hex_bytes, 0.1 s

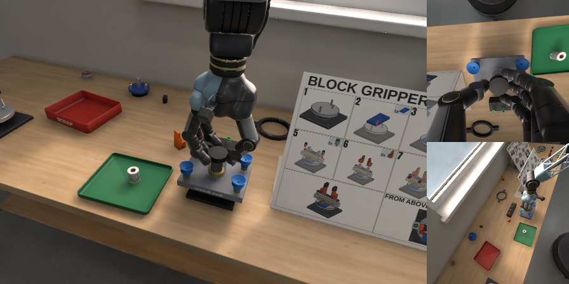R 33 351 425, 0 100 0, -91 0 41, 38, tips 0 -29 176, 30 15 175, 0 32 179, -30 15 175. Camera 473, 4 61 79, 100 -6 0

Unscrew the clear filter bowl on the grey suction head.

7F97FE8018028015B2D9C800800800800800800800800800800800800
